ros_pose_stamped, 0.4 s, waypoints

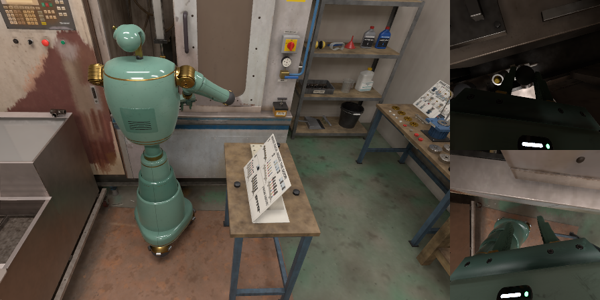R 320 -198 1026, 31 13 -94, 37 -93 0, 50. L 548 -81 1069, 32 -16 -94, -45 -89 0, 37. Base. Camera -1440 -399 1991, 79 -4 -61, -3 -100 3
right_pose: {position: {x: 0.3196, y: -0.1985, z: 1.0261}, orientation: {x: -0.968, y: -0.186, z: -0.168, w: 0.032}}
right_gripper: {position: 0.0498}
left_pose: {position: {x: 0.5481, y: -0.0811, z: 1.0688}, orientation: {x: 0.956, y: -0.231, z: 0.175, w: 0.040}}
left_gripper: {position: 0.0368}
base: {forward: 0.0000, left: 0.0000, turn_left: 0.000}

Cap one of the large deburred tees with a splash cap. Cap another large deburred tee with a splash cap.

right_pose: {position: {x: 0.3193, y: -0.1987, z: 1.0263}, orientation: {x: -0.968, y: -0.186, z: -0.168, w: 0.032}}
left_pose: {position: {x: 0.5467, y: -0.0806, z: 1.0663}, orientation: {x: 0.956, y: -0.231, z: 0.176, w: 0.040}}
left_gripper: {position: 0.0002}
base: {forward: 0.0002, left: 0.0001, turn_left: 0.000}
